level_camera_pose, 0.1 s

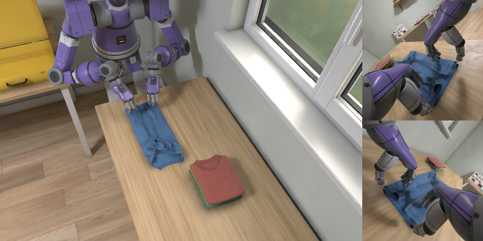R -232 1164 1043, 1 100 -1, 71 -1 -70, 52, tips 15 14 125, 21 80 125, 4 81 125, -12 81 122. L -119 1170 1098, -1 100 -1, -3 0 100, 52, tips 15 -13 124, 21 -80 125, 4 -80 125, -12 -81 122. Base. Camera 2013, 3 77 63, 100 -3 0
R442791511501600499571499430052t500500500i500500500m500500500r500500500 L470792525499600499497500600052t500500500i500500500m500500500r500500500 B500500500

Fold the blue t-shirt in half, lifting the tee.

R442793512501600499571499430052 L470795525499600500497500600052
